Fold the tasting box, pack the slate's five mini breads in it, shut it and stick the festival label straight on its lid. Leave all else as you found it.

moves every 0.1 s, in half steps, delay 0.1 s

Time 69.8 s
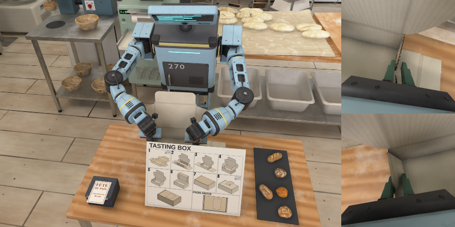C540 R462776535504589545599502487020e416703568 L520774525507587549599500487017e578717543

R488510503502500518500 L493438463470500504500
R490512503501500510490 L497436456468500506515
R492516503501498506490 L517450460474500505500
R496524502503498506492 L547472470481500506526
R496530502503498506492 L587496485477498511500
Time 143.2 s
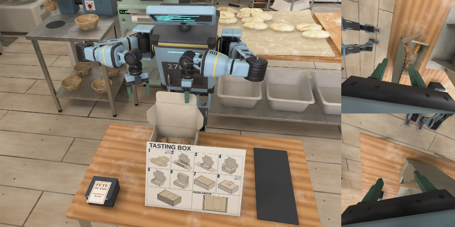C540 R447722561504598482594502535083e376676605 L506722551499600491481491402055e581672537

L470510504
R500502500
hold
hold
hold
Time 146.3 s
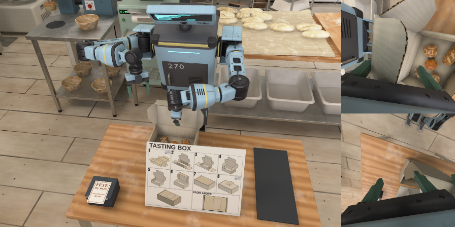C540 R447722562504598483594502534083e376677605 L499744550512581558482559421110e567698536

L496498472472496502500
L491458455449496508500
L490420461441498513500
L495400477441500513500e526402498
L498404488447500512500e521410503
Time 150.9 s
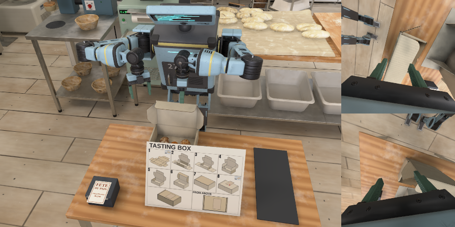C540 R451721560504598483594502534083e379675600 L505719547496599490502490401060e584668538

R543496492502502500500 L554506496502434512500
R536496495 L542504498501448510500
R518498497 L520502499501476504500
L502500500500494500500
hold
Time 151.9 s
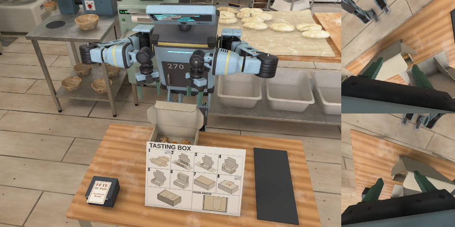C540 R463720558504599483594502534083e388673589 L520720546491599487563495422083e602670542

R512498496 L520500499501478504500
R502500500
hold
L500500500
R500508500500502500500 L500508500
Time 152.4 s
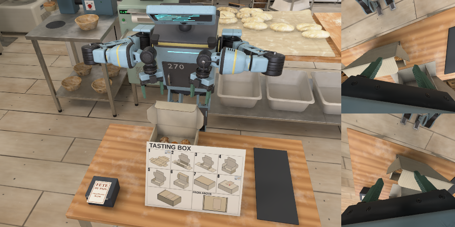C540 R465719557504599483594502534083e389672587 L524720546490598486573498432083e606670543

R499544504e496516501 L498544502
R497578508498504500496 L496580503500502500497
R501580504498506500500 L496580501500500500507
R508558497496506499489 L492558499498496502490
R519532489496504499500 L482532499496496503488
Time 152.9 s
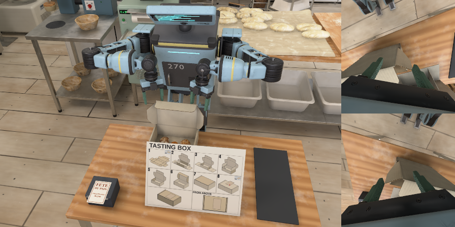C540 R466734558503598482595503530072e389680586 L523734546490598486573498432080e604679541

R526512484498502500493 L471514498498498500480
R527502480502498500500 L467502493502502500500
R523502476506496499500 L470502488506506499500
R511504466512494498500 L478502475512506498500
R500506456518494497500 L482506458516506496500
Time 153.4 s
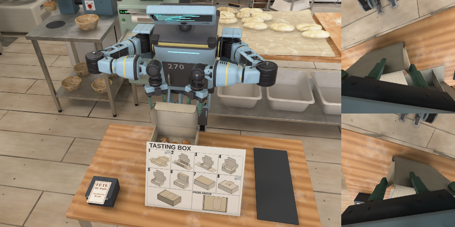C540 R471737553503599484595502531061e395681580 L516737544490599488573499431060e597680539

R490514443521494495500 L482512444521506495500e477508493
R485524436525494492500 L479520438525506494500
R483532438531496491500 L481530438531504493500
R486540445533498491500 L486540445535502493504
R491544453529498494500 L491542453529502494500
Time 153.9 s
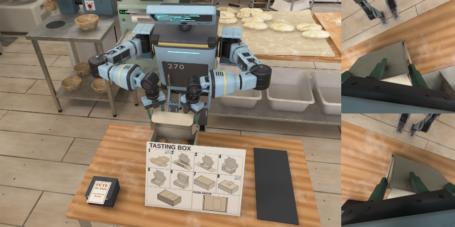C540 R468742538509599509593488534061e400688576 L511742529496599512570511430060e588686536

R494544460521498495500 L492542459521502495497
R495540466508500499500e524516484 L491538469508500499500
R494534475496502501500e509508495 L492534475496498503500
R496520486 L496520486
R499508496496500501500
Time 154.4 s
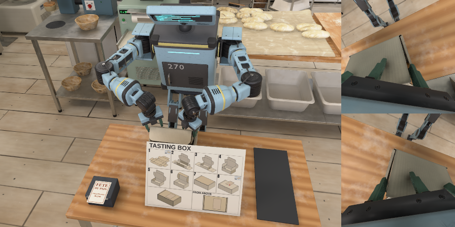C540 R466752529512597520593482532061e405692573 L510752520498597524570519431062e582692535

hold
hold
R497508492 L497510494498498500500
R494516487500498500500 L497516490498496500500
R496520484498496502500 L496520488498496498500
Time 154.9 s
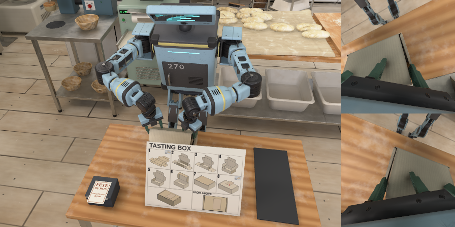C540 R466753528512597519593482533061e406693572 L509754519497597523571518432062e582693535

R498518486 L497518490
R501512492 L497514494
hold
hold
hold
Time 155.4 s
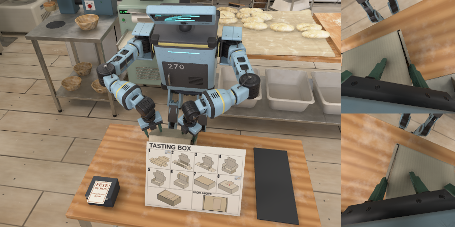C540 R465756526511598519592483535061e407694572 L509757517497597522572517433061e581694535

R496472503500504502504
R493440505499510504478
R498408498492534511500
R508398485485558518460
R510422444481568519466
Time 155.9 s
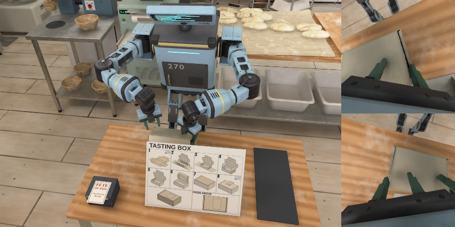C540 R465739525506599511599492512035e406684572 L509756517497598522572517433061e581694535

R508462406480566517465
R504504388487542510500
R503532396 L500502500
R504562433498502502500
R508580469
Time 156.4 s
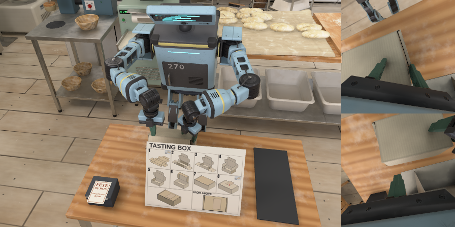C540 R467741501500600501598500480000e423684564 L509757517497597522572517432061e581694535

R505584493
R503574506e500530500
R501544506
hold
hold
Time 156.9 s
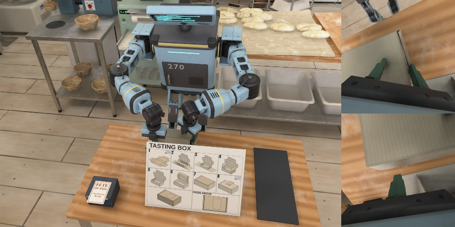C540 R468755501500600500598500480000e424691564 L509756517497598522572517432061e581694535

hold
R498504502
R498512516
R498520531
R499520533
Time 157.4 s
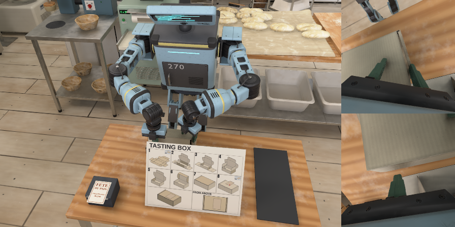C540 R468758504499600500598500480000e421691565 L509756517497598522572517432061e581694535

R502516528 L498502500
R505512521502500498500
R504512516 L496504499498498498500
R503512508 L499510496494496499500
R502514500 L503514492490494501507
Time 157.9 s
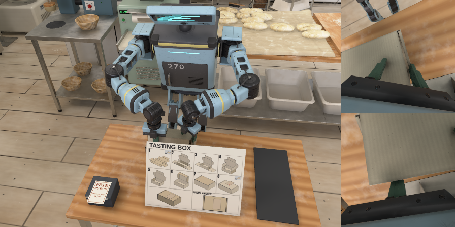C540 R468761509500600500598500480000e418693566 L508757517497598520573516433061e580694535

R499516494 L510518488479490505500e529494502
R496512488 L512522488469490507500
R493488481 L512522488468492505500
R495464477 L509520491470494504500
R497466494 L507522493472496504500
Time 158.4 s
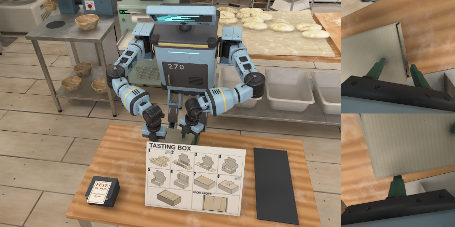C540 R467760505501600500598499480000e420693565 L510762514492600496577504436068e588693536

R505488521 L505522495474498504500
R509512537 L502520498478500503500
R509528537 L502514498482500503500
R506540525 L502510500488500502500
R501540510 L502508500
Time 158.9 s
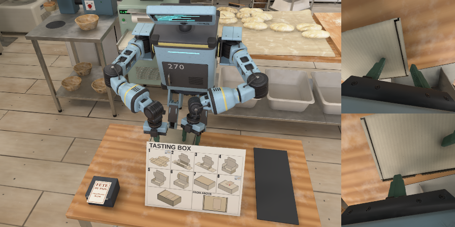C540 R469763513500600500598500480000e416694567 L511765514488597477578495437068e592695537

R502530500 L502508500
R501522496 L502508500
R500518498
R498514500
R498516500
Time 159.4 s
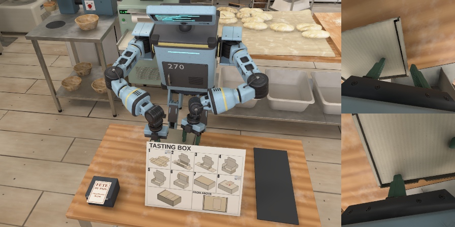C540 R469768512501600500598499480000e417697567 L511766514488597477578495437068e592695537

hold
L500504500500502498500
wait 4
R500512500 L502500500
R500492502 L502480502e498482498
R501472504 L501460504e502472500
R500462502 L498458502e504474499
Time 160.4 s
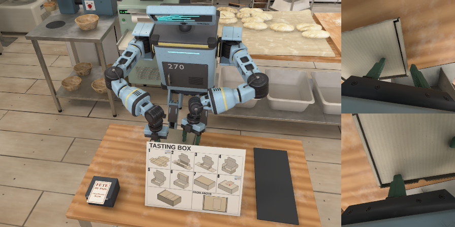C540 R469767513500600501598500481000e416695567 L511764514488597477577494437068e592692537

R500472502 L501474504
R500490502 L502492502
hold
hold
hold
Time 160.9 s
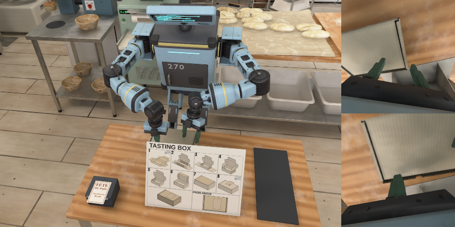C540 R469761513500600500598500480000e416693567 L511759514488597477577494437068e592690537

hold
hold
R486478512500502500500 L507496503500496500500
R471456524498506500500 L514492510502490502490
R453444537495522495500 L519488517504486501500
R440448547494540487514 L524490523506484499491
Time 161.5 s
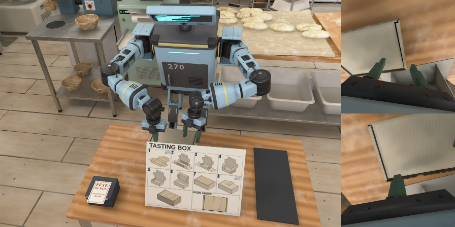C540 R465755516501600499597499477000e407689571 L513757516489597477580495440058e595690538

R430460547491558479507e398484576 L526486525508480499500
R425474541492572473500e400494587 L528484524508478501491
R419482540496576470500 L528482526506478501500
R413484541497576468506 L530484528508476499493
R409484542499576466500 L530482526508478499500
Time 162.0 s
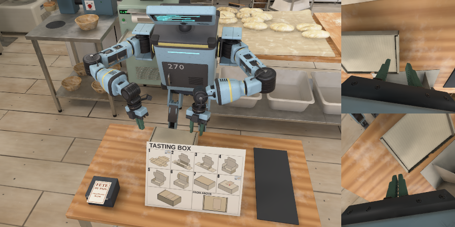C540 R445746528519597486564477427004e381688596 L520753522492598482590499457035e601688539

R407486542503576463500 L528484524506480499491
R409490540508574460500 L523486521506482499500
R409490540510572458504 L521488519506484499500
R409492544512570456500 L518492515504486499500
R410494550514570456500 L514494512502490498500e511490504
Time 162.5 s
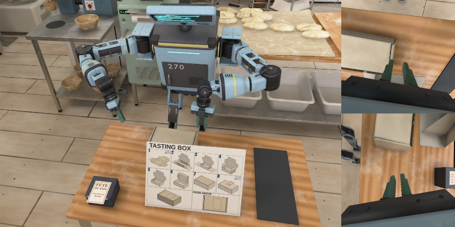C540 R420743539538588471492472404014e367690629 L527749528496599486596500473026e606687542

R412496547517568453500 Le502490502
R414500545521566448505
R416504545522564446500 L500504500502500500500
R416504547524562446500
R416504547528560443500
